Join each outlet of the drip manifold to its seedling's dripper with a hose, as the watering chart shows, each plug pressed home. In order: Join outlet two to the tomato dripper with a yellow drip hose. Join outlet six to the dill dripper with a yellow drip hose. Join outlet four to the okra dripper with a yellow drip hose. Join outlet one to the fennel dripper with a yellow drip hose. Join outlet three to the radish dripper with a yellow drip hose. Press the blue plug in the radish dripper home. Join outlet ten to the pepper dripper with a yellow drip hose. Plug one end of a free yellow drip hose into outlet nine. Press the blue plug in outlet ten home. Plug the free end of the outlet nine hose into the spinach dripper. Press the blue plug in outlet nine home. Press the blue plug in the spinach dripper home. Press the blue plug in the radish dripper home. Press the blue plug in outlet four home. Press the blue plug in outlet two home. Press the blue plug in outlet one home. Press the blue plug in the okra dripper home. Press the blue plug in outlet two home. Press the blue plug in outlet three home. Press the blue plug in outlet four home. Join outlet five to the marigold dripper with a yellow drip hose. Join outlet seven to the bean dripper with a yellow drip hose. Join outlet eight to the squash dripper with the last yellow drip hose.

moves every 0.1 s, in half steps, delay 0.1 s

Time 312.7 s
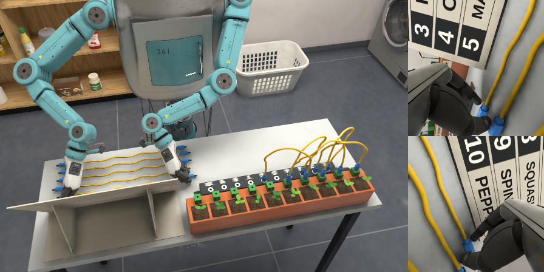C546 R380741412445582486521497402012t515527625i515566626m507543574e352674489 L482741431557582507483503599013t515473624i515434625m507457574e512685489

hold
Rt501500500
Lt501500501
Rt501504500i500496500 Lt501499501i500503500
Rt501506500i500494500 L502504500t501496500i500505500
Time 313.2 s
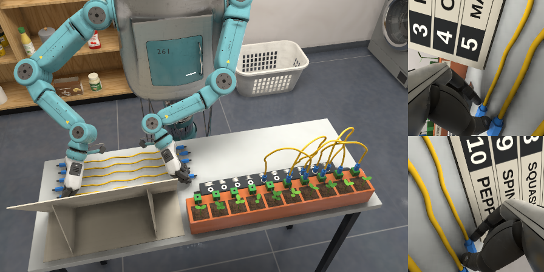C546 R380741412445582486521497402011t514528625i515564626m507543574e352675489 L482741431557582507483503599011t514472625i515435626m507457574e511685489

Ri500494500 Lt501495500i500505500
Rt502506500i501493500 Lt501495500i500506500
Rt502505500i501493500 L502504500t502495500i501506500
Rt502501500i501496499 Lt502495500i501506500
Rt503515495i503483494m500500498 Lt502498500
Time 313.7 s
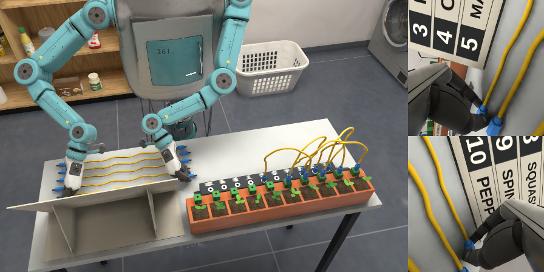C546 R380741412445582486521497402004t514532625i516559626m507543574e352675489 L482741431557582507483503599004t514468625i515440627m507456574e511686489

Rt504529487i506471485m500500497 Lt503485495i503516494m500500499
Rt506539480i508463478m500500497 Lt505471487i506529485m500500497
Rm500500497 Lt506462480i508538477
Ri508463478m500500497 Lm500500497
Rm500500497 Lt506463481m500500497
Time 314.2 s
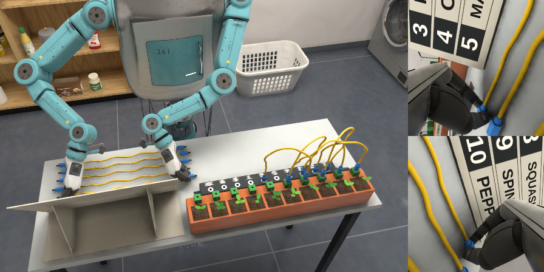C546 R380741412445582486521497402001t514535624i516558626m507543570e352675489 L482741431557582507483503598001t514465624i516442626m507456571e512686489

Rm500500497 Lm500500497
Lm500500497
Rm500500497
R498502502 L500502502m500500497
R499492504m500500497 L496494503
R499480506 L494482503
